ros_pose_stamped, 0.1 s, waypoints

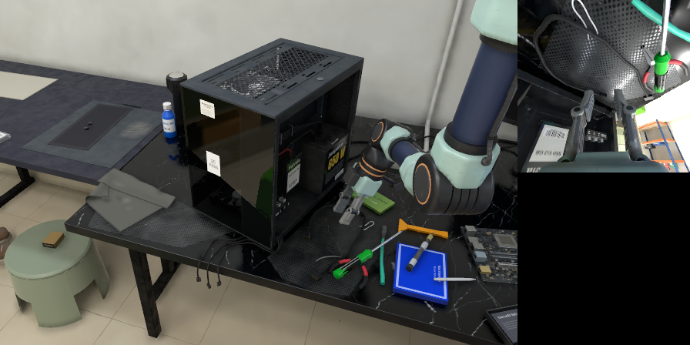R 142 280 79, -30 21 -93, -54 -84 -2, 34. Base. Camera -587 -169 789, 57 59 -58, 73 -69 1
pose: {position: {x: 0.1416, y: 0.2796, z: 0.0792}, orientation: {x: -0.942, y: 0.277, z: 0.178, w: 0.061}}
gripper: {position: 0.0342}
base: {forward: 0.0000, left: 0.0000, turn_left: 0.000}

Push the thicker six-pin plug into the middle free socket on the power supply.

pose: {position: {x: 0.1253, y: 0.2853, z: 0.0792}, orientation: {x: -0.954, y: 0.233, z: 0.182, w: 0.055}}
gripper: {position: 0.0392}
base: {forward: -0.0003, left: 0.0002, turn_left: 0.000}
